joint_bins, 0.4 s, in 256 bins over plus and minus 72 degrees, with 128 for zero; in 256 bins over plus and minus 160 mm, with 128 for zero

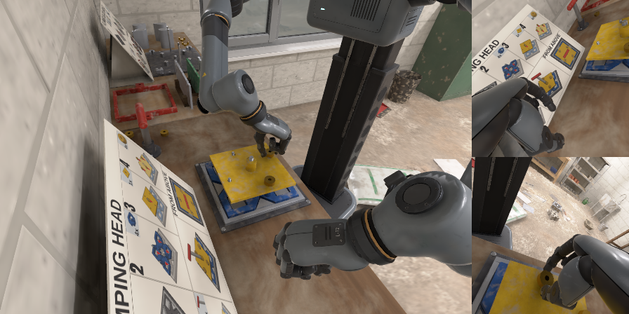R joints 73 22 -94 57 -51 70 72, 467 66 865, 0 -1 -100, -79 62 -1, 9, tips 14 28 123, 25 63 124, 6 44 67, -13 41 59. L joints 68 55 -100 40 -20 52 93, 687 327 915, 0 0 -100, -57 82 0, 24, tips 17 -19 124, 26 -74 125, 6 -44 75, -13 -41 66. Torso joints 710. Camera 907 402 1324, -51 -55 -66, -75 66 2

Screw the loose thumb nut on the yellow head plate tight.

131 154 118 169 116 64 210 0 129 128 128 128 128 128 128 129 126 128 129 126 128 128 128 128 128 128 128 64 128 128 128 128 128 128 128 128 128 128 128 128 128
